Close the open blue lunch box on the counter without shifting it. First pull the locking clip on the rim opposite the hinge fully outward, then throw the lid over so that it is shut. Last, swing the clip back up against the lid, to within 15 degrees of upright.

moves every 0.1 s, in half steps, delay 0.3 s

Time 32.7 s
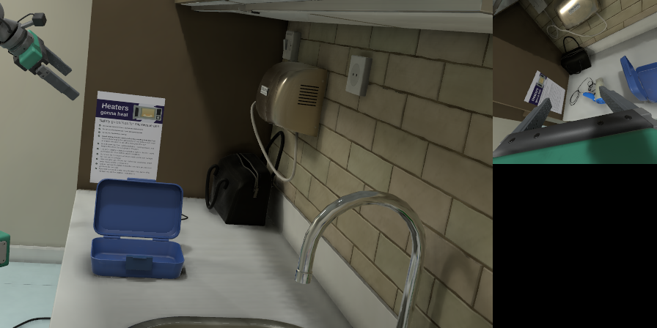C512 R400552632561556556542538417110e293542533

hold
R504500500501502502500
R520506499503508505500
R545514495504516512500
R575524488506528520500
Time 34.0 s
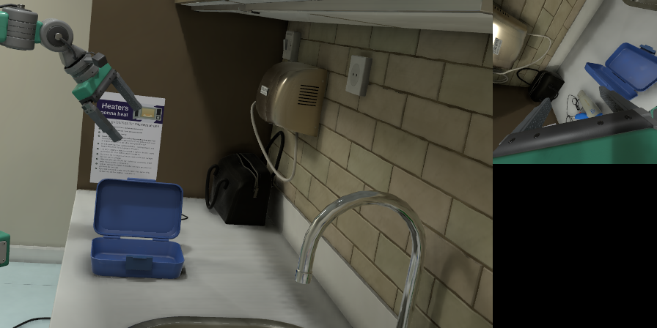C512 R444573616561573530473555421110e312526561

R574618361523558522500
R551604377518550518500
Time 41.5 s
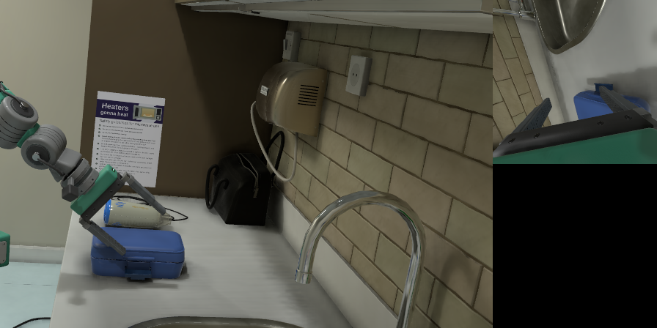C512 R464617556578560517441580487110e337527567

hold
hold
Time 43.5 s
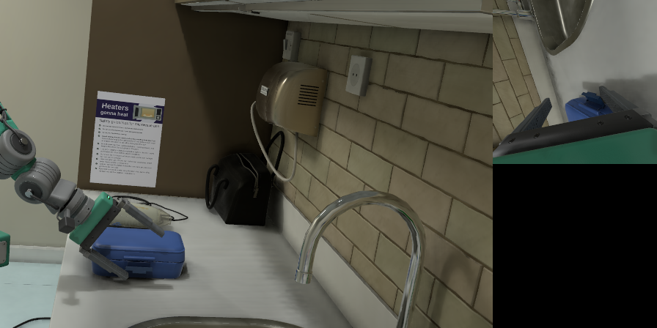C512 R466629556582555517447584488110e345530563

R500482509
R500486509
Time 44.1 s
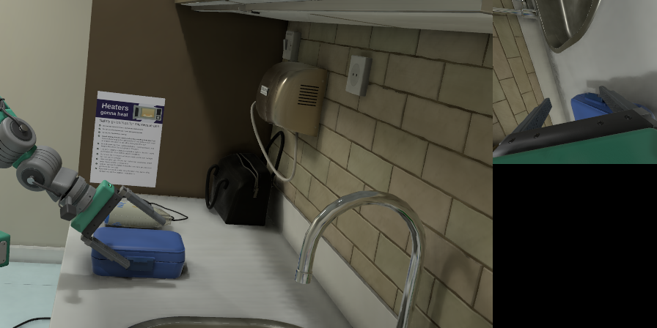C512 R466622558582554517447584488110e341529565

hold
hold
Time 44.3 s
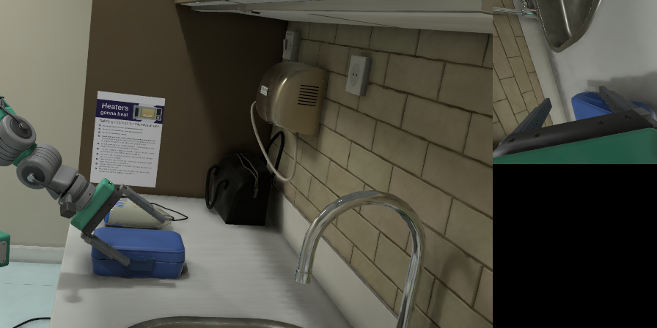C512 R466622559582554517447584488110e340528565

R500488487500500504500
R502476477500500509500
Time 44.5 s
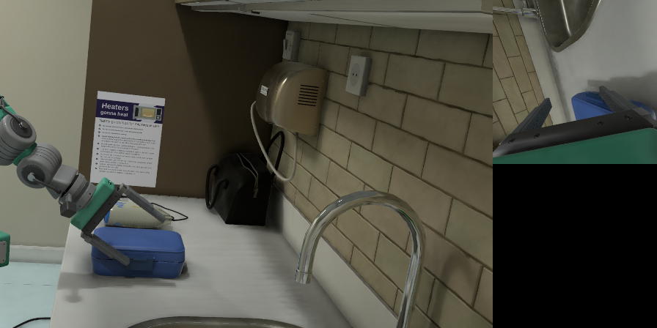C512 R466622559582555517447584488110e340528565

R504466482497500515500
R508460494494500523500
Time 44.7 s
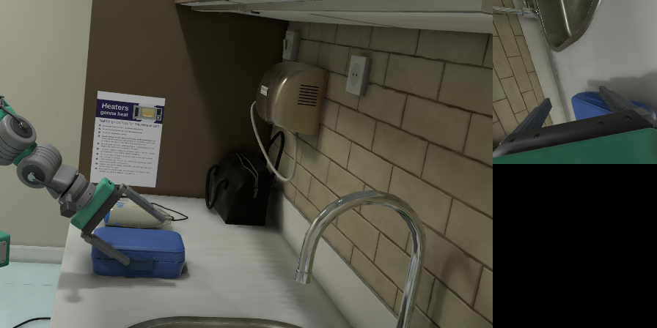C512 R466622559582555517446584488110e340528565

R508450507493500530500
R506446517494500532500
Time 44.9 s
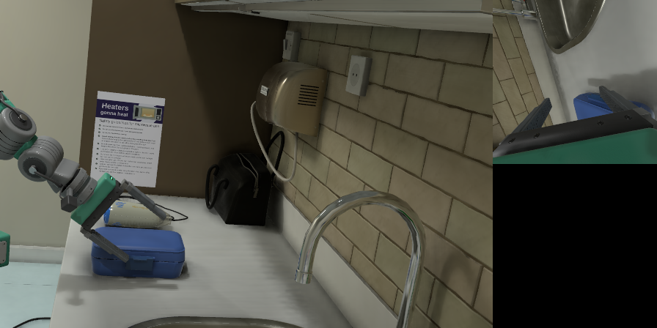C512 R466619557580557517444582488110e339528565

R504444521495500530500
R499446521495500525500
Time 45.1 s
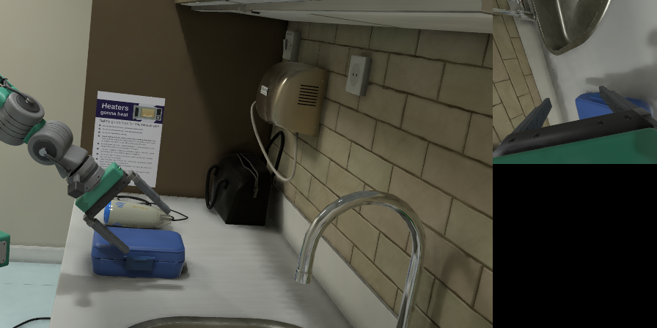C512 R467614556573566516435575486110e338527566

R498452517494500519500
R496462513496500513500
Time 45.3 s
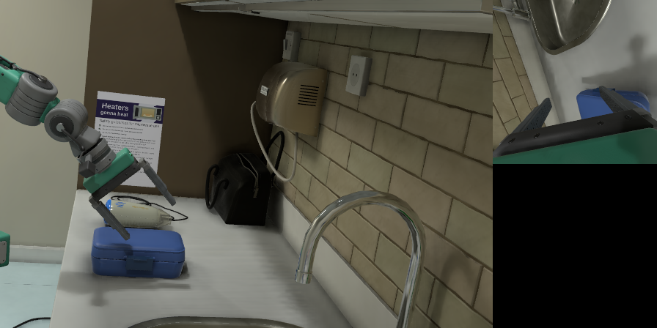C512 R467608558565575514427567484110e338525567

R496480506499500507500
hold
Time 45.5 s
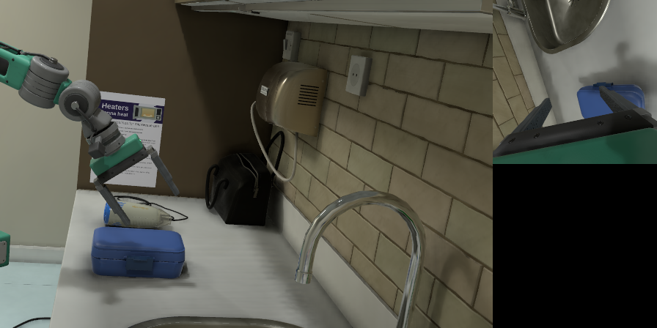C512 R467602560558580513422560483110e339525567

hold
hold
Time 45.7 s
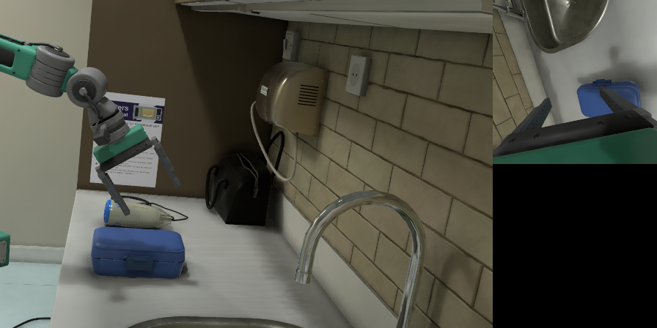C512 R467598561555583511419556482110e340524567

hold
hold
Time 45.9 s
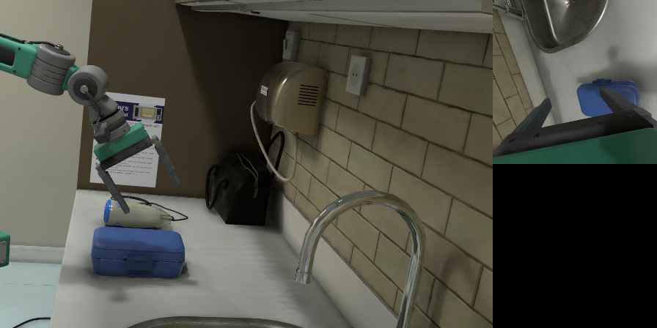C512 R467598561555583512419556483110e340524567

hold
hold
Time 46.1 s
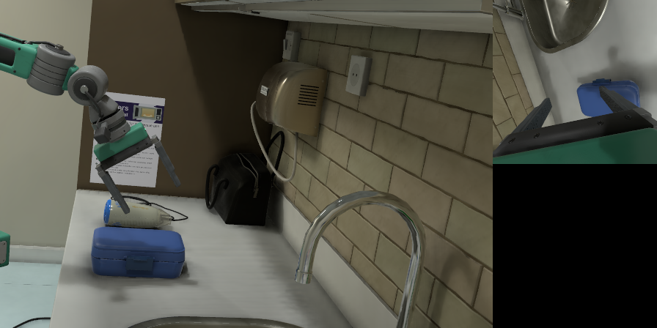C512 R467598561555583512419556483110e340524567

hold
hold
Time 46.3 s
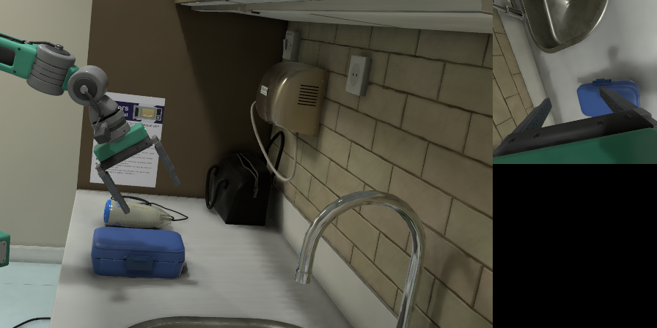C512 R467598561555583512419556483110e340524567

hold
hold
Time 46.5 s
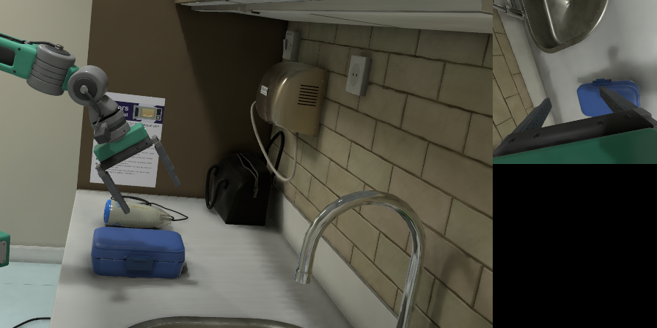C512 R467598561555583512419556483110e340524567

done
